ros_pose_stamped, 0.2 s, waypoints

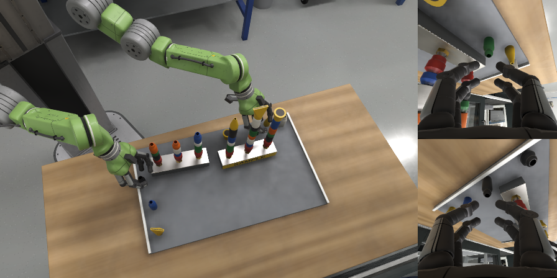R 547 19 104, 35 20 -91, -49 87 0, 29, tips 18 -22 147, 18 22 147, -18 22 146, -18 -22 147. L 675 436 91, 50 17 -85, -33 94 0, 28, tips 18 22 147, 18 -22 147, -18 -22 146, -18 22 147. Base. Camera 912 -56 992, -32 31 -89, 69 73 1
right_pose: {position: {x: 0.5467, y: 0.0192, z: 0.1040}, orientation: {x: -0.248, y: 0.946, z: 0.051, w: 0.200}}
right_gripper: {position: 0.0286}
right_thumb: {thumb_x: 0.0180, thumb_y: -0.0222, thumb_z: 0.1467}
right_index: {index_x: 0.0184, index_y: 0.0224, index_z: 0.1470}
right_middle: {middle_x: -0.0184, middle_y: 0.0217, middle_z: 0.1463}
right_ring: {ring_x: -0.0184, ring_y: -0.0217, ring_z: 0.1470}
left_pose: {position: {x: 0.6752, y: 0.4357, z: 0.0908}, orientation: {x: -0.160, y: 0.948, z: 0.045, w: 0.272}}
left_gripper: {position: 0.0283}
left_thumb: {thumb_x: 0.0180, thumb_y: 0.0225, thumb_z: 0.1466}
left_index: {index_x: 0.0184, index_y: -0.0218, index_z: 0.1467}
left_middle: {middle_x: -0.0184, middle_y: -0.0219, middle_z: 0.1463}
left_ring: {ring_x: -0.0184, ring_y: 0.0217, ring_z: 0.1467}
base: {forward: 0.0000, left: 0.0000, turn_left: 0.000}

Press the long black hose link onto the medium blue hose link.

right_pose: {position: {x: 0.5469, y: 0.0190, z: 0.1044}, orientation: {x: -0.248, y: 0.946, z: 0.052, w: 0.200}}
right_gripper: {position: 0.0289}
right_thumb: {thumb_x: 0.0180, thumb_y: -0.0228, thumb_z: 0.1465}
right_index: {index_x: 0.0184, index_y: 0.0225, index_z: 0.1470}
right_middle: {middle_x: -0.0184, middle_y: 0.0213, middle_z: 0.1462}
right_ring: {ring_x: -0.0184, ring_y: -0.0216, ring_z: 0.1470}
left_pose: {position: {x: 0.6752, y: 0.4359, z: 0.0906}, orientation: {x: -0.160, y: 0.948, z: 0.045, w: 0.272}}
left_gripper: {position: 0.0282}
left_thumb: {thumb_x: 0.0180, thumb_y: 0.0231, thumb_z: 0.1461}
left_index: {index_x: 0.0184, index_y: -0.0217, index_z: 0.1467}
left_middle: {middle_x: -0.0184, middle_y: -0.0214, middle_z: 0.1463}
left_ring: {ring_x: -0.0184, ring_y: 0.0213, ring_z: 0.1466}
base: {forward: 0.0001, left: 0.0000, turn_left: 0.000}
